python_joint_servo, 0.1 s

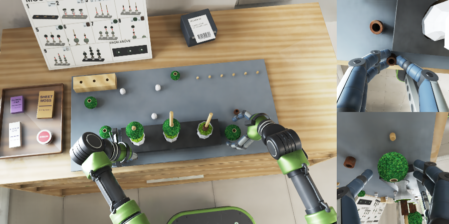R joints -13 -10 97 0 -38 -138, 488 -67 50, 16 48 -87, -95 31 0, 77, tips 0 -48 145, 12 47 147, -12 47 147. L joints 28 3 84 36 -105 66, 434 337 27, 0 0 -100, 0 -100 0, 9, tips 0 14 145, 12 -12 147, -12 -13 146. Torso joints 716. Camera 230 193 1082, 33 -3 -94, -11 -99 -1
right.servo_j([-0.225, -0.174, 1.685, -0.002, -0.663, -2.406])
right.gripper.move(0.077)
right.move_thumb(0.000, -0.048, 0.145)
right.move_index(0.012, 0.047, 0.147)
right.move_middle(-0.012, 0.047, 0.147)
left.servo_j([0.488, 0.055, 1.466, 0.632, -1.835, 1.152])
left.gripper.move(0.009)
left.move_thumb(0.000, 0.014, 0.145)
left.move_index(0.012, -0.012, 0.147)
left.move_middle(-0.012, -0.013, 0.146)
torso.move(0.716)

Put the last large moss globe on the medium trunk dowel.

right.servo_j([-0.226, -0.168, 1.652, -0.007, -0.634, -2.401])
right.move_thumb(0.000, -0.047, 0.145)
right.move_middle(-0.012, 0.046, 0.147)
left.gripper.move(0.000)
left.move_thumb(0.000, 0.007, 0.143)
left.move_index(0.012, -0.006, 0.145)
left.move_middle(-0.012, -0.006, 0.144)
